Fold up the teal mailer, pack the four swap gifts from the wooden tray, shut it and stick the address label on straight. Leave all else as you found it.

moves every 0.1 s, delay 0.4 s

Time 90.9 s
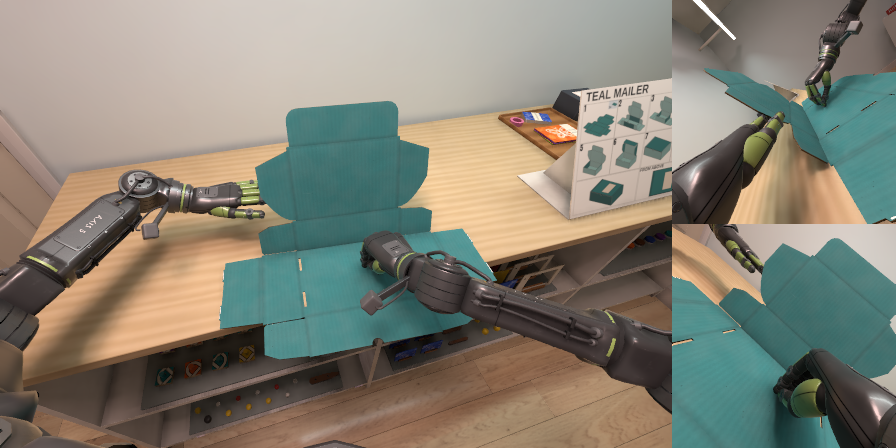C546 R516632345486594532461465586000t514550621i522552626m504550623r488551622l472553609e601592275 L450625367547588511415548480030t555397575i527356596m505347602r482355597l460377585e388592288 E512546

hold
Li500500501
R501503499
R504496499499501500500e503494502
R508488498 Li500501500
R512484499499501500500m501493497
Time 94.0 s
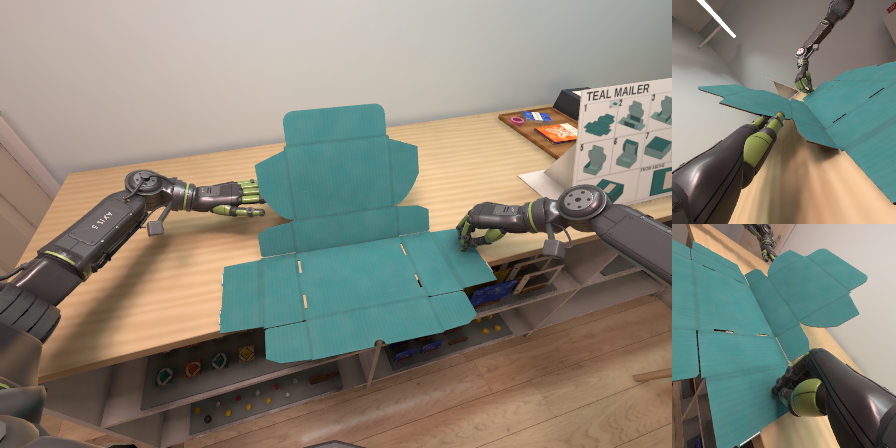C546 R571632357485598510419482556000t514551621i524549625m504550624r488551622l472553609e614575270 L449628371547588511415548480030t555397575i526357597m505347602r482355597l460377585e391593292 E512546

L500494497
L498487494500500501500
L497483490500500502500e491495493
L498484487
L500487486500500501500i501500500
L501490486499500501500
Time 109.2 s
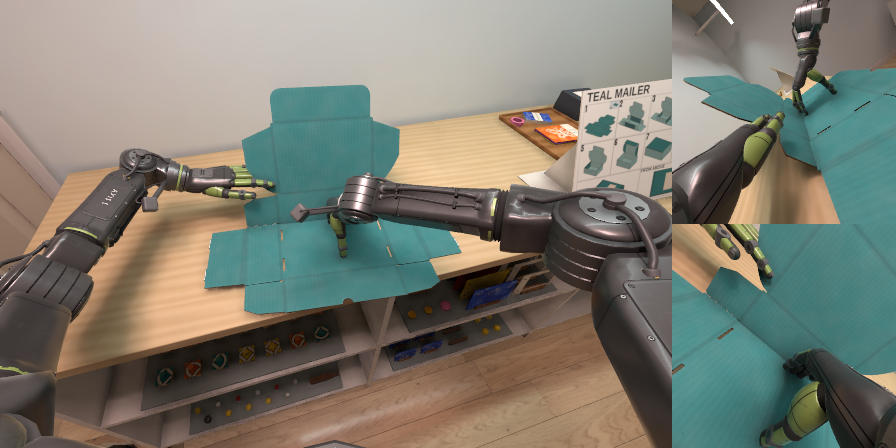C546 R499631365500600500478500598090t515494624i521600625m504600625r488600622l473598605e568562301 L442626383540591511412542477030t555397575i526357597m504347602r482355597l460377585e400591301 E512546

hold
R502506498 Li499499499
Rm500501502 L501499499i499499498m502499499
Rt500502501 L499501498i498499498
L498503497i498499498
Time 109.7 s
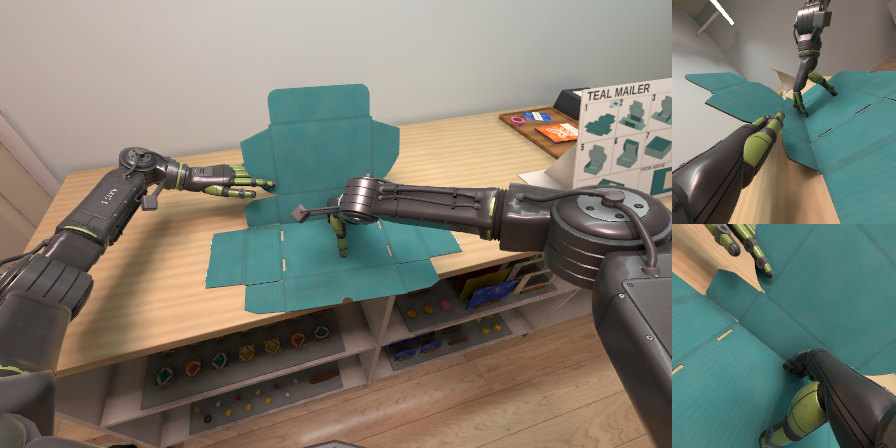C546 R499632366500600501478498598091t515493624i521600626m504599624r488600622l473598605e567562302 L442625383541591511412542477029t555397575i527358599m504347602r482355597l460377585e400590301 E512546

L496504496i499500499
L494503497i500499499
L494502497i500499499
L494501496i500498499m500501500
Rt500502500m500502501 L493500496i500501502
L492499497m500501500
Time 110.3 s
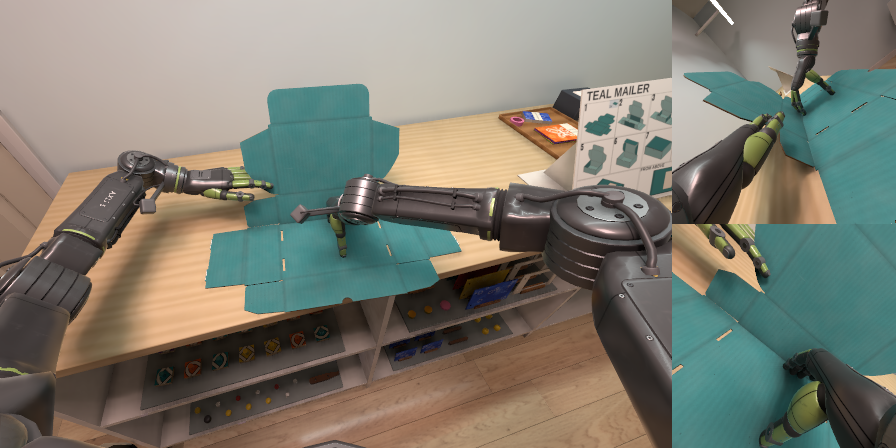C546 R499632366500600502478498598090t515494625i521600626m504599625r488600622l473598605e567562302 L440626382541591511412542477031t555397575i526356596m505346601r482355597l460377585e399591301 E512546

L491499497m500501501
Rm499503501 L491500498i500501501
L495500499m500500501
Lm500499500
Rm500503501
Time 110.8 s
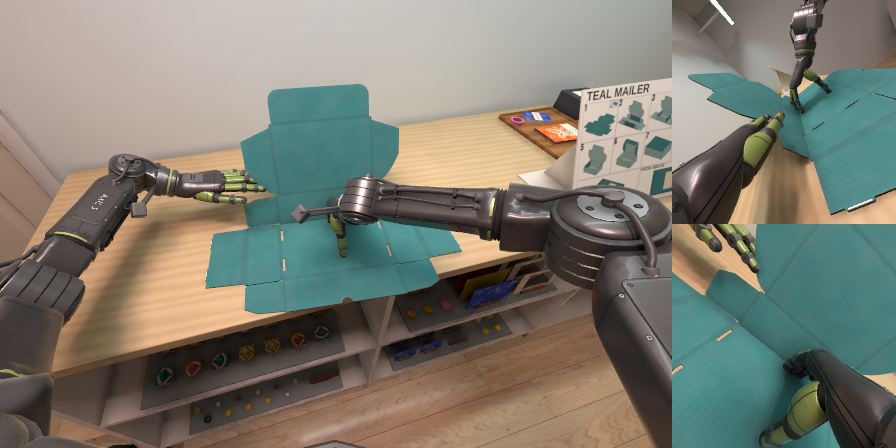C546 R499632366500600502478498598090t515494624i521600626m504599625r488600622l473598605e567562302 L436627381541591511412542477030t555397575i526356596m505347602r482355597l460377585e398591300 E512546

Rt501503500 Lm500499499
hold
hold
Lm500499499
Rm500504501
hold
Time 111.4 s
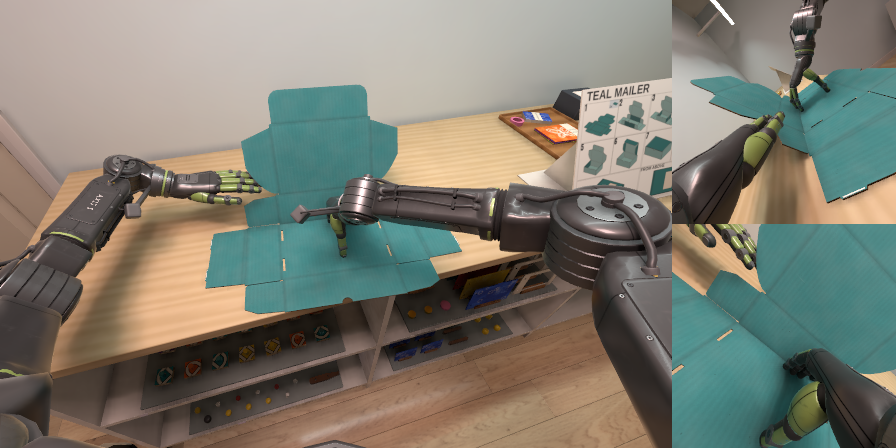C546 R499632366500600502478498597090t515494624i521600626m504599625r488600622l473598605e567562302 L434627381541591511412542477030t555397575i526357597m505347603r482355597l460377585e397590300 E512546

Rt501502501
Rm500504500 Lm500499499
hold
L497499499m500499498
Rt501501501 L491499497m501500499
L486499495m501501500
L485500494
L485500495m500500501
Rt500501500i500498500m500501500 L484500495
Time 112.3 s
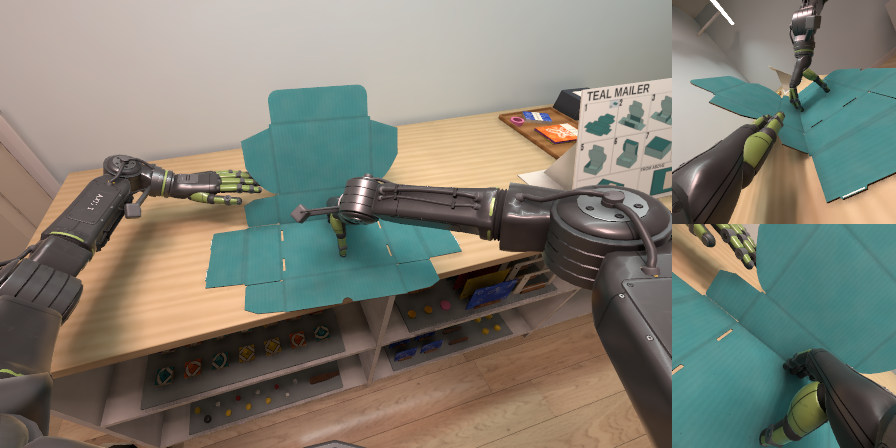C546 R499632366500600502478498598089t515495624i521600626m504599625r488600622l473598605e567562302 L433627381541591511412542477030t555397575i526357597m504346601r482355597l460377585e397590300 E512546

Rt500505501i500496501m500498501 L484500495
Rt500509502i500495501m500497501 L486500494
Rt500508501 L490500495
Rt500506501i500498500m500498501 L495499497
Rt500506501
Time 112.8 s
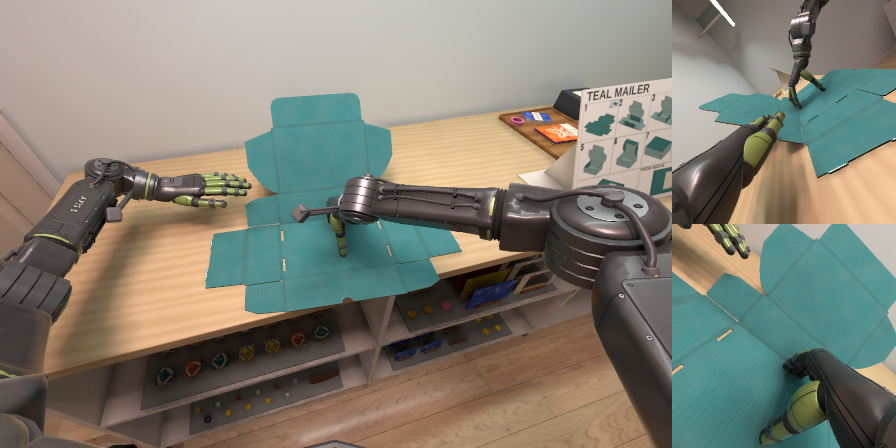C546 R499632366500600501478499598088t515495625i521599626m504599625r488600622l473598605e567562302 L425628378541591511412542477030t555397575i526357597m505346601r482355597l460377585e395589298 E512546

Rt500505501
Rt500504501i500501500m500498501
R502506498t500502500i500502500m500499501
R502504498t500501500
R502504497499499500500t500502500
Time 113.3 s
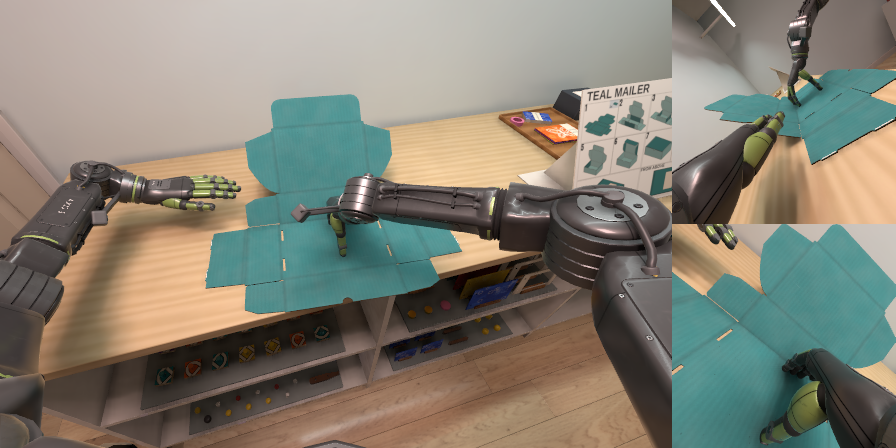C546 R499632366500600501478499598086t515496625i521595626m504599625r488600622l473598605e567562302 L420628377541591511412542477030t555397575i526357597m504346602r482355597l460377585e394588297 E512546

R503504496
R504504494499498499500
R505504492t499500500
R506504490499499500500m500498500
R508504488499498500500
R509504486t499499500
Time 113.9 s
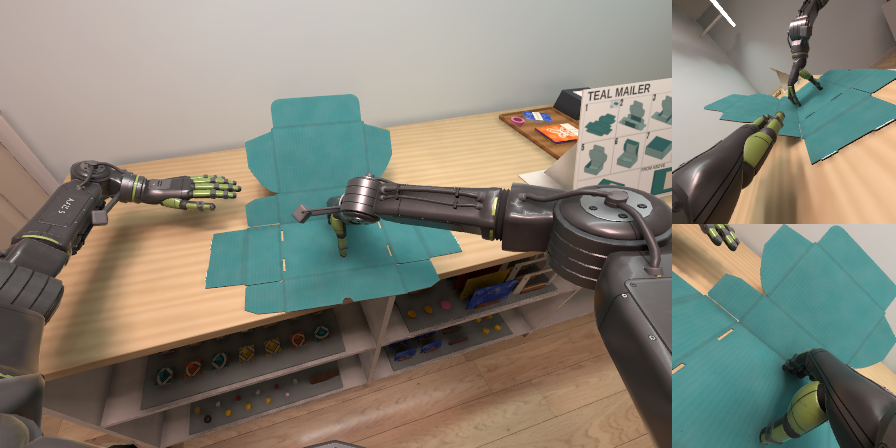C546 R499631366499600501477499597086t516497625i521597626m504600625r488600622l473598605e568561301 L420628376541591511412542477030t555397575i526357597m504346602r482355597l460377585e394588297 E512546

R509504484t499500500
R510504482499499500500t499501500i500499500m500496501
R511505481500498500500
R512505479500498500500
R513505477t499496499i500501500m500499500
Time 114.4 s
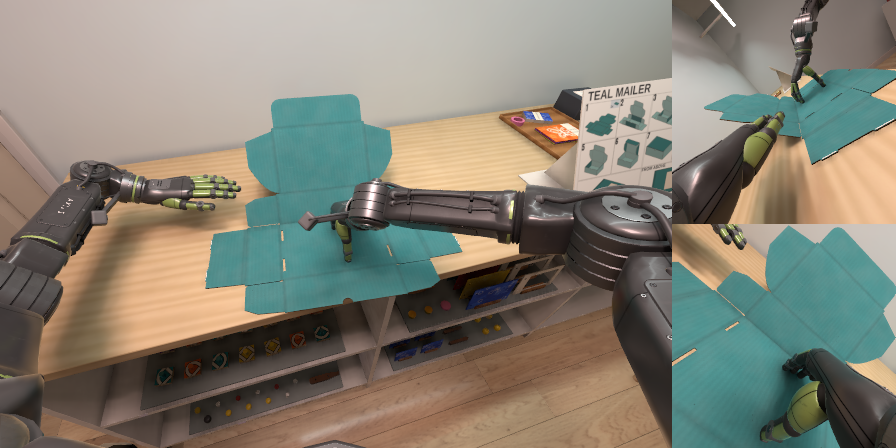C546 R502631361500600500474500597085t516499626i521597626m504601625r488600622l473598605e572561300 L420628376541591511412542477030t555397575i526357597m504346602r482355597l460377585e393588297 E512546

R514506475500498499500t499489498i500503499m500501500e516499494
R515505474500498499500t499489498
R512505479t498488498m500501500
R507504488t499493498m499496500
hold
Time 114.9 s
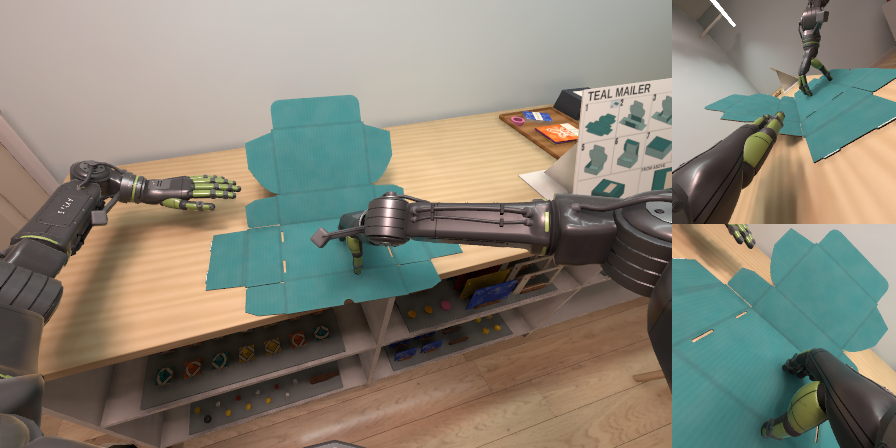C546 R507631351499600500472499596081t516502626i521597626m504599625r488600622l473598605e581560298 L420628376541591511412542477030t555397575i526357597m504346602r482355597l460377585e394588297 E512546

Rt499498499m499494501
Rt499500499m500493501
R503500498t500508501i500496500m500492501r500496500l500498501
R505495498t501509501
R505489498t501510501i500494500m500493501r500496500l500496502
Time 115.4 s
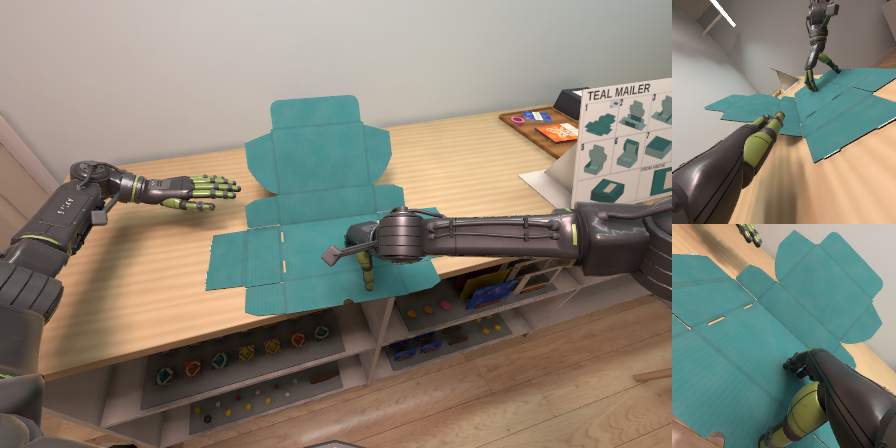C546 R510632345500600501470499595096t514490623i521599625m504603624r488600622l473598605e587559295 L420628376541591511412542477030t555397575i526357597m504346602r482355597l460377585e394588297 E512546

R505485499t500507500i500495500m500494500r500496500l500496502
R505485499t500506500i500494500m500490500r500490500l500496502
R504485499t500506500i500494500m500495500r500496500l500496502
R503488499t500506500i500495500m500495500r500496500l500496501
R502494499t500506500m500499500r500497500l500496501
Rt501512500i500494500m500496500
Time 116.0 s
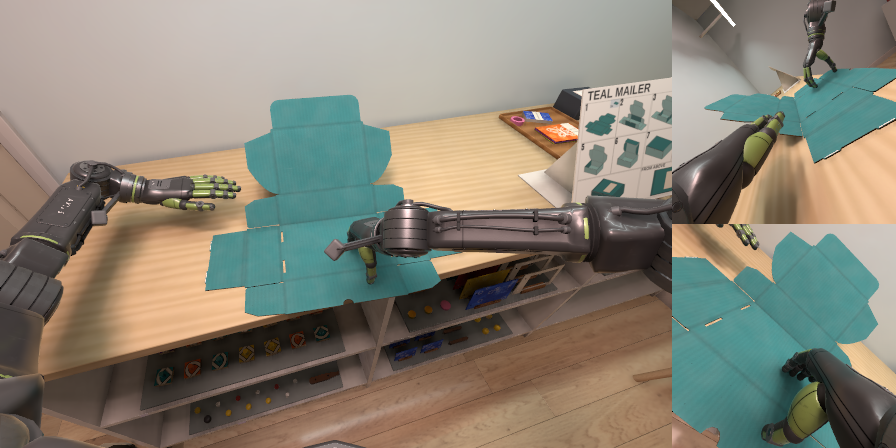C546 R512628345500600500470500596077t515501624i521592625m504594625r488595622l473594607e588557294 L420628376541591511412542477030t555397575i526357597m504346602r482355597l460377585e393588297 E512546

Rt500500501i500499500m500498500
Rt500497500m500499500
B504502500
B514507500
Ri500501500 B526514500
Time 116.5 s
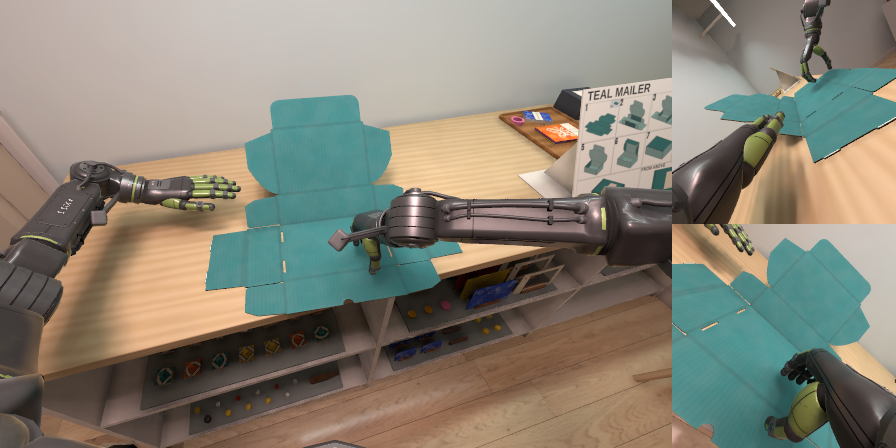C546 R513624345500600500471500596060t515511624i521585625m504586625r488586622l473588609e590554294 L420628376541591511412542477030t555397575i526357597m504346602r482355597l460377585e393588297 E512546

B534518500
B533518500
B525514500
B512507500
hold
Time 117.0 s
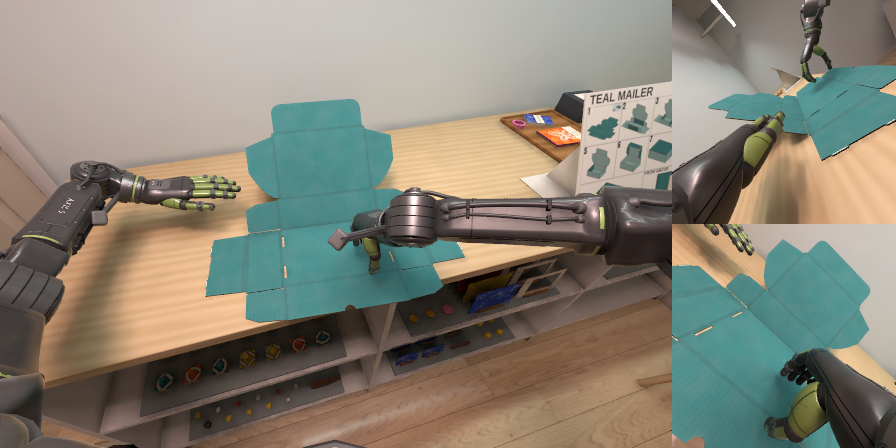C546 R513623346500600501471499596062t515508624i521585625m504585625r488586622l473588609e588555298 L419627377540591512412542477030t555397575i526357597m504346602r482355597l460377585e392588302 E512546

hold
hold
hold
hold
hold
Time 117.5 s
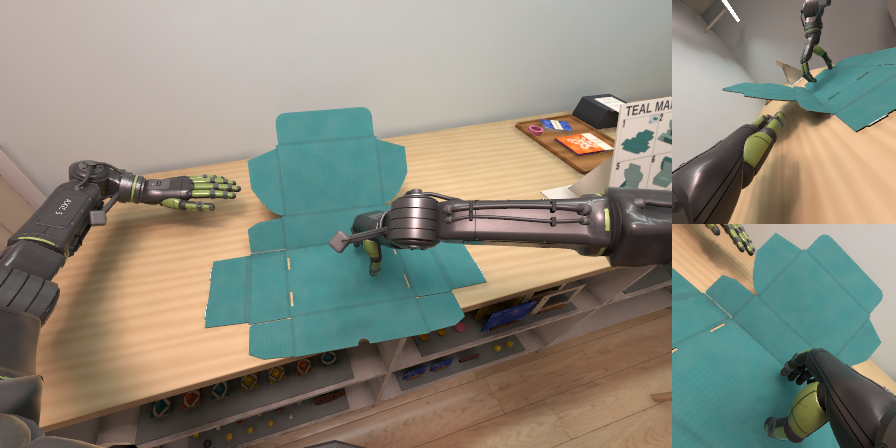C547 R513624343500600500470500596062t515508624i521585625m504585625r488586622l473588609e591554291 L420628375541591511412542477030t555397575i526357597m504346602r482355597l460377585e393588294 E512546

hold
L501497496
hold
R503499500 L501498500
R517500503500498500500 L501498506
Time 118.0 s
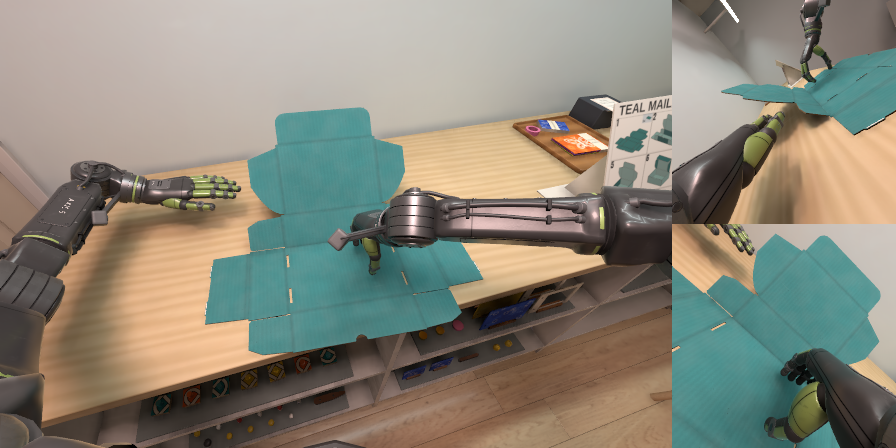C546 R513624345500600500471500596062t515508624i521585625m504585625r488586622l473588609e589554293 L420628376541591511412542477030t555397575i526357597m504346602r482355597l460377585e394588297 E512546

R533501506500495500500r500501500 L502498511500501501500
R541500508500494500500 L503498514500502502500
R539499508500494501500i500501500m500501500l500501500e523495484 L503498514
R532498506500495501500 L502498511500501501500
R526498505500496500500 L501497505e531472528
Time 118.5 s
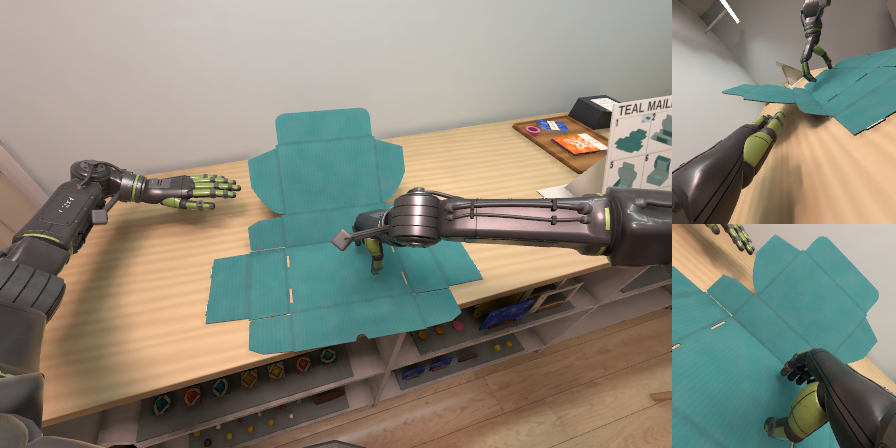C546 R516624346500600500469500595062t515508624i521585625m504585625r488586622l473588609e592554293 L420628377541591511412542477030t555397575i526357597m504346602r482355597l460377585e395587298 E512546

R522499504500496500500 L502497500
R514499502 L501498497499500501500
hold
L500498498500500501500
hold
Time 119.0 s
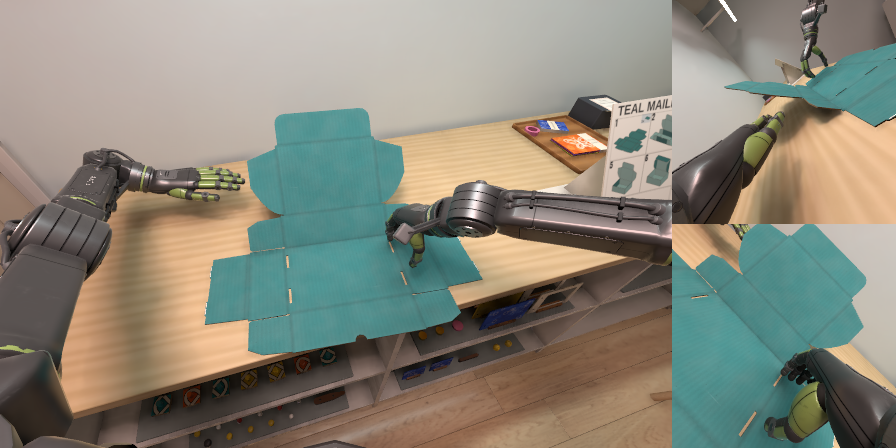C546 R533624350500600500460500592063t515508624i521586625m504586625r488587622l473589609e603553284 L420628384540591510411541479030t555397575i526357597m504346602r482355597l460377585e409576313 E512546

R503499499500499500500t500498500i500501500m500501500r500501500l500501500 L502499498
R515499502500497500500 L508500499e492513492
R528499505500494500500 L515500499
R533499506501493500500 L517499498500501501500
R532499507501493500500 L516498499
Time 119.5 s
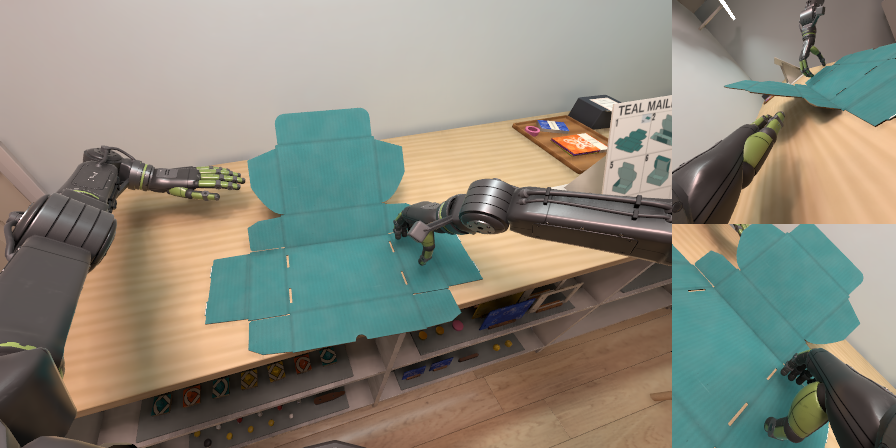C546 R538624351500600500458500591063t515508624i521586625m504586625r488587622l473589609e605553283 L420628384539592509411540479030t555397575i526357597m504346602r482355597l460377585e410575314 E512546

R528501506500493500500 L516498500
R525501505500492500500e505505495 L515498501500501500500
R521502503500492500500 L514497501
R519503502500493500500 L515497500
R516507500500494499500 L514496500
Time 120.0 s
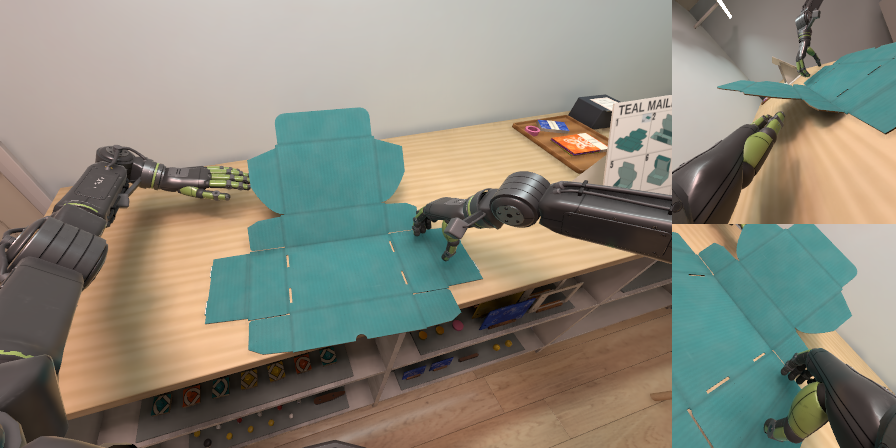C546 R551624354500600500449500586066t515506624i521587625m504587625r488587622l473589609e610553278 L426628385538592509410539480030t555397575i526357597m504346602r482355597l460377585e405582309 E512546

R512510500501495499500 L512494500
R507511500500497500500 L508495500
R503509500 L503497499
R500507499
R500506499
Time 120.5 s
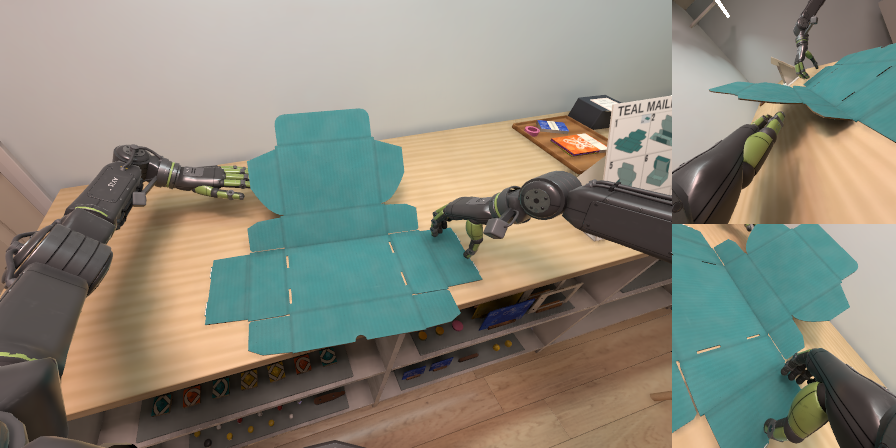C546 R561627356500600500438500579066t515506624i521587625m504587625r488587622l473589609e613558274 L433628386537592508410538481030t555397575i526357597m504346602r482355597l460377585e406584309 E512546

R500505499
R500506498
hold
Rm500502500
Rm500503501
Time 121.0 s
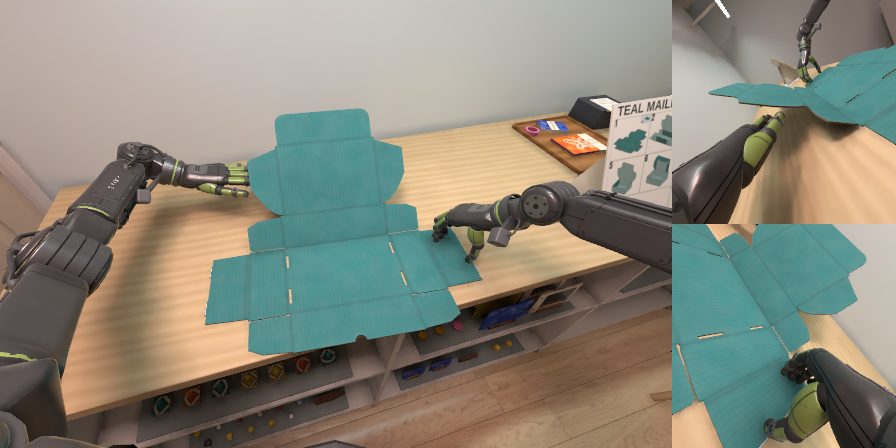C546 R563632357500600500436500577065t515506624i521587625m504586625r488587622l473589609e613561275 L436627387538592508410538481030t555397575i526357597m504346602r482355597l460377585e406584309 E512546

Ri499502500
L501498499
R501507497501500501500 L502493496
R501507497502500502500t500501500m500504501 L503487492501500499500e488508489
Rt500502501 L503485488501500498500
Rt500503501i501499500m500499500 L503485486500500497500
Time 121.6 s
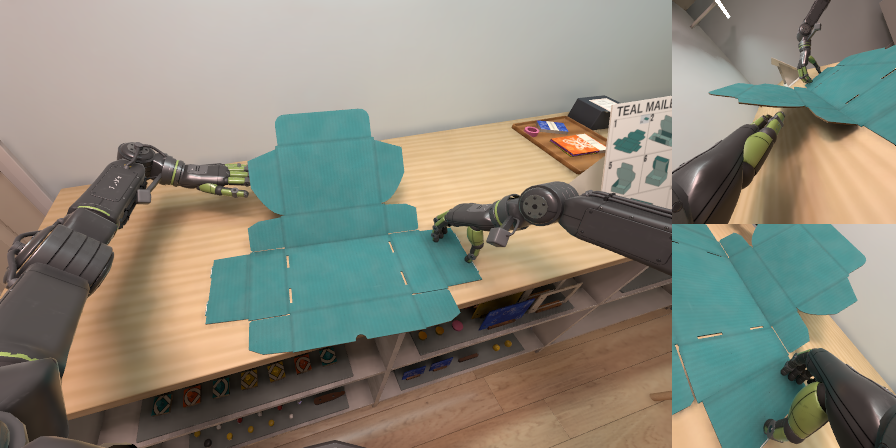C546 R563632357500600501436500577065t515506624i521586625m504586625r488587622l473589609e613562275 L436627387538592508410539481030t555397575i526357597m504346602r482355597l460377585e406584309 E512546

L503484485500500497500
Rt501503501 L504485484501500498500
Rt501504501 L505484481501500498500
L506483478i501500500
L506484475
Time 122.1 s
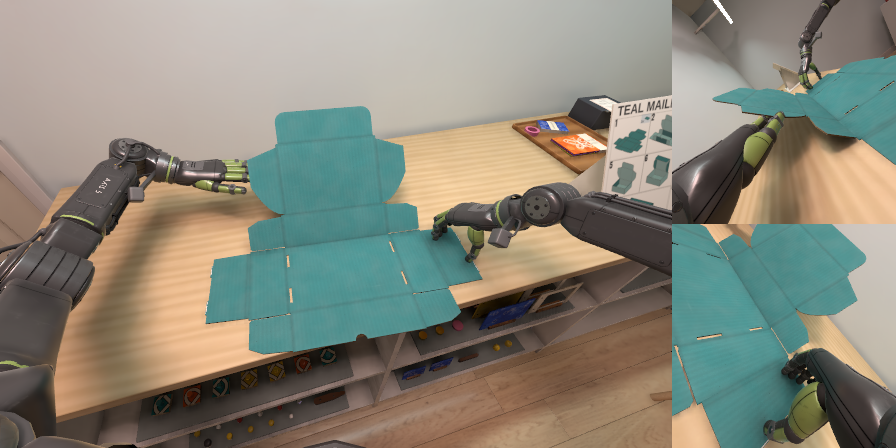C546 R563631357499600502436498577069t514505624i520588625m504590626r488587622l473589609e613562275 L437622383539591509411540481030t555397575i526357597m504346602r482355597l460377585e400587304 E512546

Rt501504500 L507485473500500499500
L506488472i501499499
L506491472
L506494473
Rt501504500 L506497474
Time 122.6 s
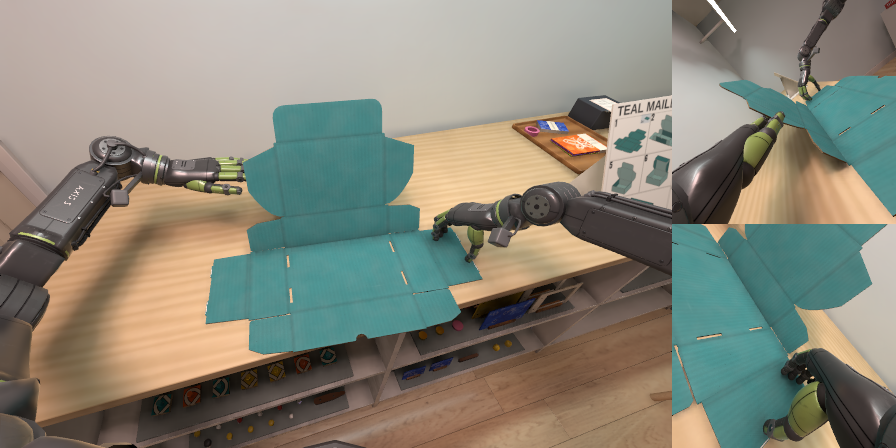C546 R564631358499600502436498577067t515505625i521587625m504588626r488587622l473589609e613562275 L439613372542590510412543481030t555397575i527357597m504346602r482355597l460377585e389588293 E512546

L506499473
L505501472i501499499
L505502472
Rt501505500 L505502474499501501500i501499498
Rm500499499 L504501483i501501500e493491489
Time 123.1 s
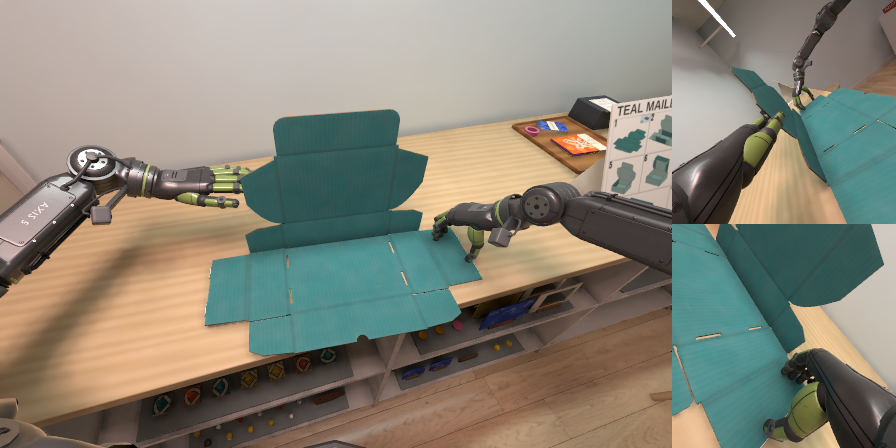C546 R564631358499600502436498577067t515506624i521587625m504588626r488587622l473589609e613562275 L442609357543590510412544481030t555397575i527356597m504346602r482355597l460377585e379584280 E512546

Re501501498
Rt500505501 L501500499500500500500
Li501500500
hold
L501499498
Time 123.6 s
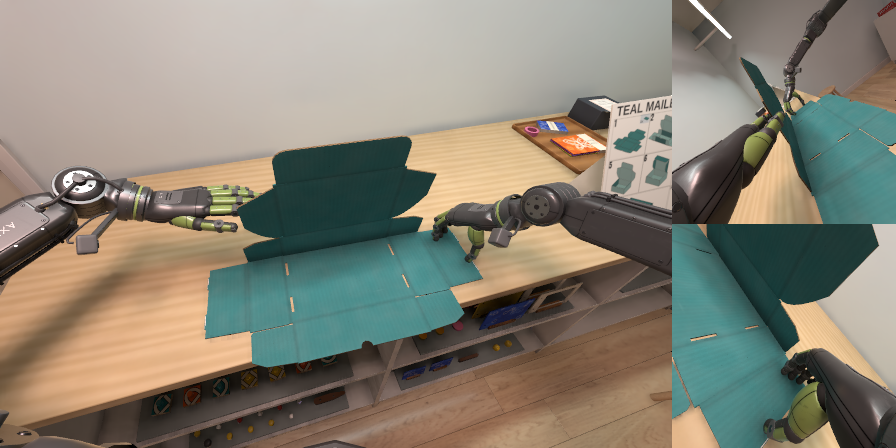C546 R564631358499600502436498577066t515506624i521587625m504587625r488587622l473589609e613562275 L444610345542590509412543481031t555397575i527356596m504346602r482355597l460377585e372576271 E512546

L503501485500499501500
L507504470500498502500i500501501e486444486
L509506466500497503500i500501502
L508507469499497504500i501500501
L505508475498498505500i501501502
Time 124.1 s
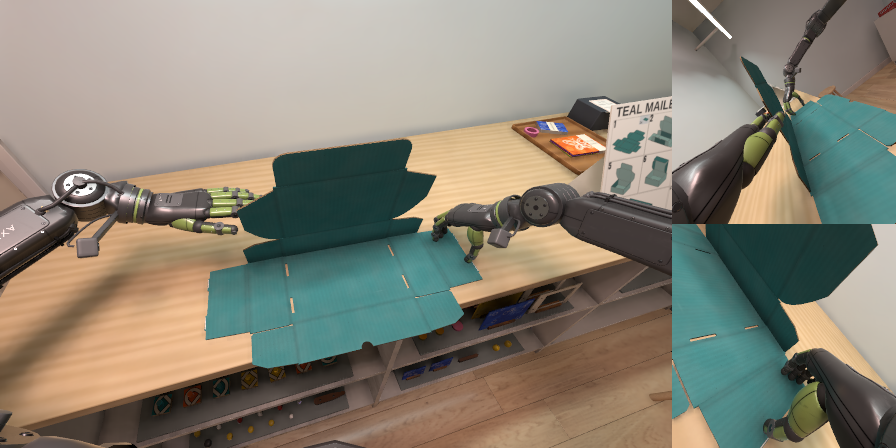C546 R564632358499600502436498577066t515506625i521587625m504587625r488587622l473589609e613562276 L444611344542590509412543481030t555397575i527356596m504346602r482355597l460377585e372577270 E512546

Rt500505500 L503508479499499505500i501501501
L503510481499500504500
L503511483499500504500i501501501
L502512486499500505500
L502512489499501505500i502502502
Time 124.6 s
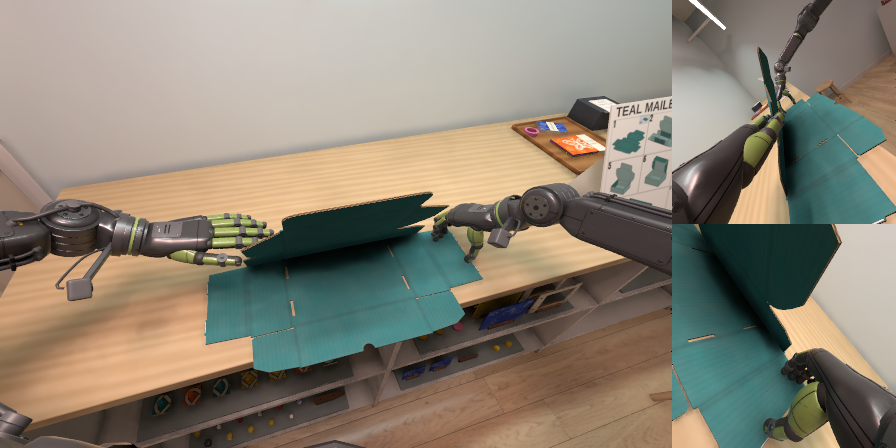C546 R564632358499600502436498577066t515506625i521587625m504587625r488587622l473589609e613562276 L447614330537592510411538476030t555397575i526356596m504346602r482355597l460377585e369545267 E512546

L502508494499501503500
L501503498i501502502
Li500502502
hold
L501500499500500501500
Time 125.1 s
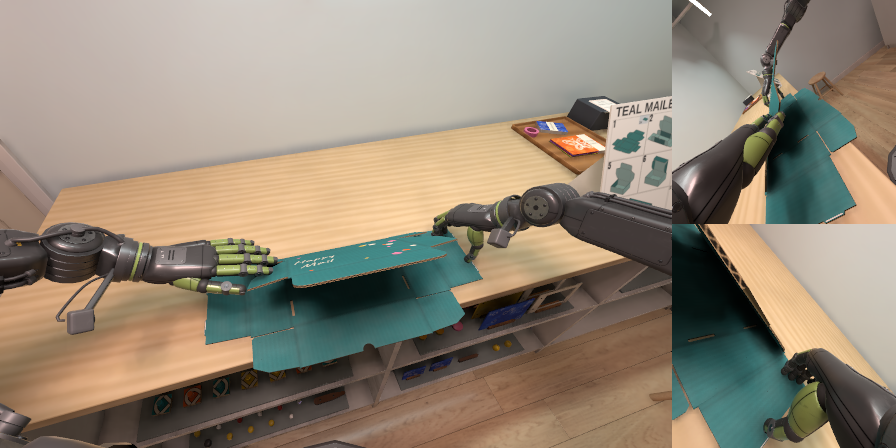C546 R564632358499600502436498577065t515506624i521587625m504587625r488587622l473589609e613561276 L448621320529595508408530475031t555397575i527356596m504346602r482355597l460377585e370541267 E512546

L502504495500500502500i500502502
L503509490499500504500i499502503
L504511487498499505500
L504511486499499505500
L504511486499500505500
L504511486499500505500i503502503
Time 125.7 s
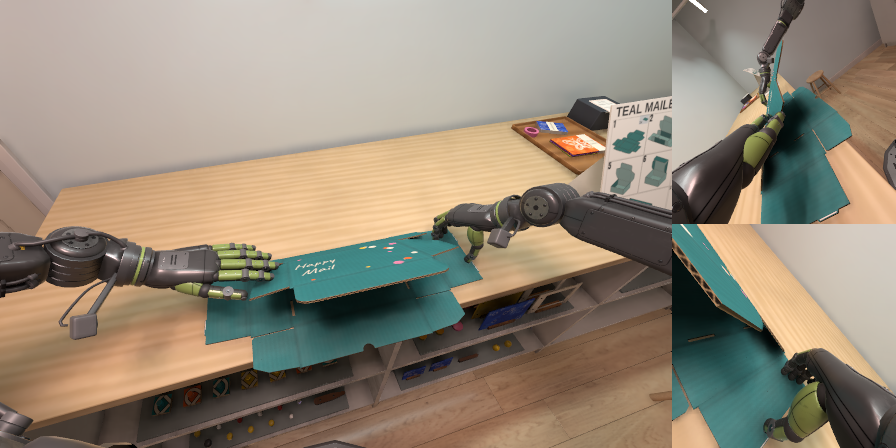C546 R564632358499600502436498577066t515506624i521587625m504587625r488587622l473589609e613561276 L448622320528596508408529475030t555397575i527356596m504346602r482355597l460377585e370540268 E512546

L503508491499500504500
Li503503503
Rt500505500 Li502505505
Li503504504m500502502
Li503501501
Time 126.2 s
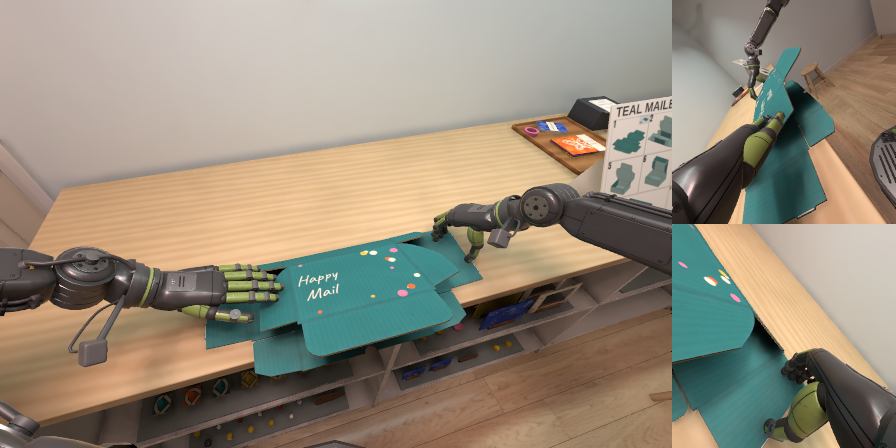C546 R564632358499600502436498577066t515506624i521587625m504587625r488587622l473589609e613561276 L449629313521598506406521473031t555397575i525356596m504346601r482355597l460377585e372538271 E512546

hold
Li502501500
Li502501500m500502501
Li502500500
Rt500505501m500501501 Li502500500m500502502
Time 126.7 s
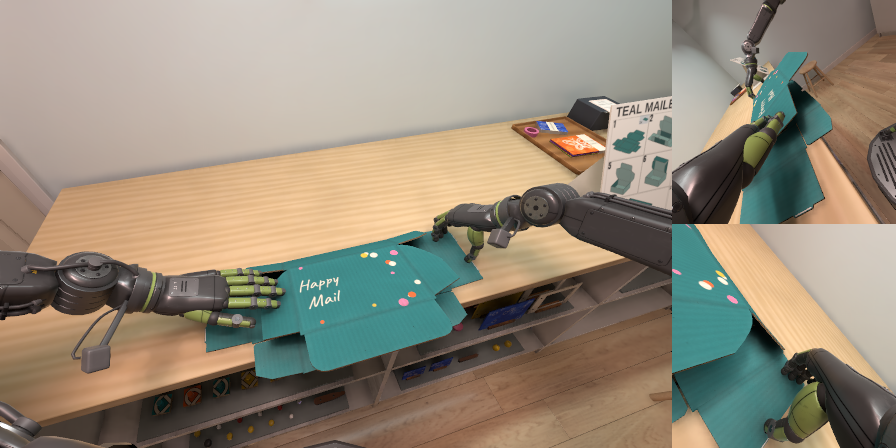C546 R564632358499600502436498577066t515506624i521587625m504587625r488587622l473589609e613562276 L450630311519598506406520472030t555397575i527358599m504346601r482355597l460377585e372538271 E512546

Lm500502502
L500497500500500501500m500504505
L499491501501500499500m500502503
L499486502501500496500m500503503
Rt500505500 L499484505501499495500i501501501m500502502
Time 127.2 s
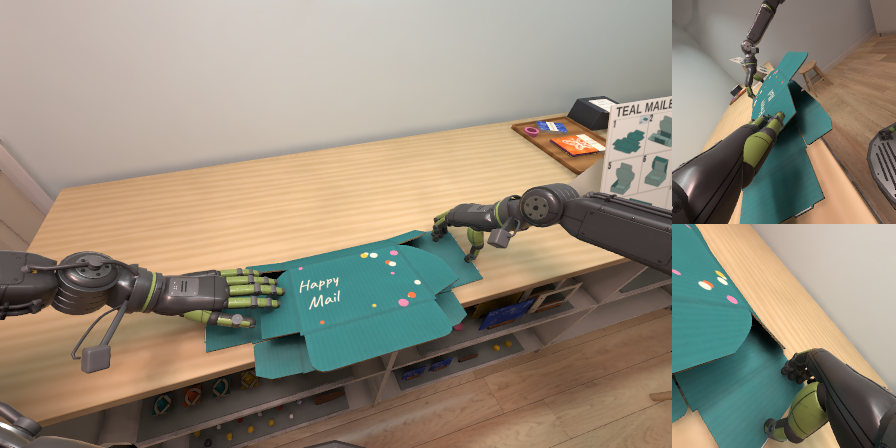C546 R564632358499600502436498577066t515506624i521587625m504587625r488587622l473589609e613562276 L449630311519598506406520472030t555397575i527357597m504346600r482355597l460377585e372538271 E512546

L498485507502499496500m500499499
L498486509502499496500i501502502
L498486511501499496500i501501501m500498498
L498487513501500495500i500500501
L498488516502500495500
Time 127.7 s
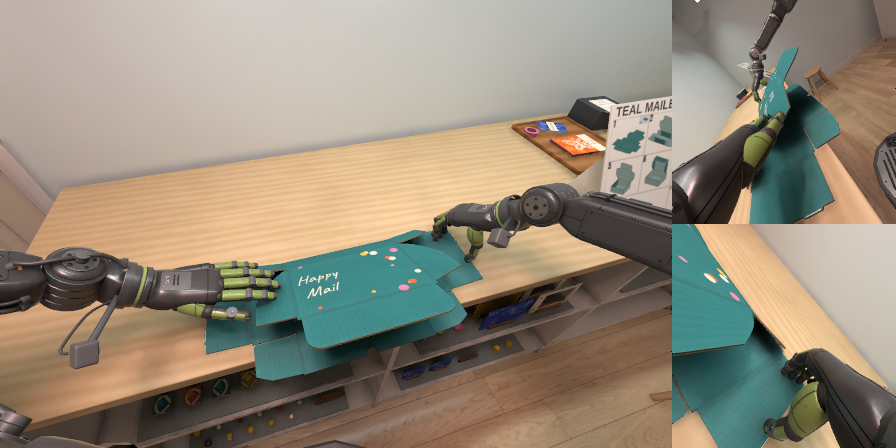C546 R564632358499600502436498577066t515506625i521587625m504588626r488587622l473589609e613561276 L449625313524597507408525471029t555397575i528357597m504349604r482355597l460377585e371538266 E512546

L497488520502500495500
L497489522502501495500i499500500
L496491523502500495500i500501501
L495493523501500496500i500501500
Rt501505500 L495493524i500500499
